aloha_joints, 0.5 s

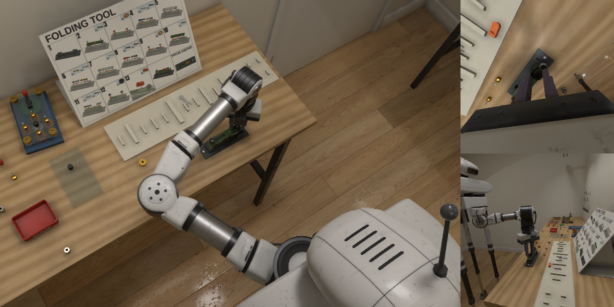R joints -34 92 81 106 85 98 145, 698 -155 913, 0 0 -100, -61 -79 0, 22. Torso joints 582. Base. Camera 193 325 2143, 32 -30 -90, -52 -85 10
[-0.599, 1.607, 1.408, 1.852, 1.487, 1.713, 2.532, 0.20, 0.582, 0.000, 0.000, 0.000]

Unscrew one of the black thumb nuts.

[-0.599, 1.607, 1.408, 1.852, 1.487, 1.713, 2.533, 0.00, 0.582, 0.000, 0.000, 0.000]
